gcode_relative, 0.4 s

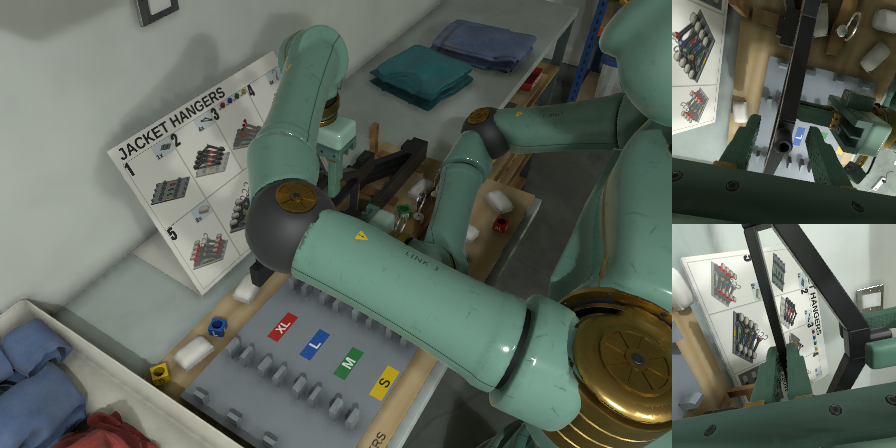R 525 19 163, 100 1 0, 0 0 100, 8. L 533 20 244, 0 -1 -100, -100 -1 0, 50. Base. Camera 132 580 807, 40 -60 -69, -84 -54 -1

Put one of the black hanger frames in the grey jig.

T1 G91 G1 X0.0 Y0.0 Z0.0 A0.0 B0.0 C0.0 S0.0
T2 G91 G1 X-0.3 Y0.3 Z-1.0 A0.0 B0.0 C0.0 S10.3
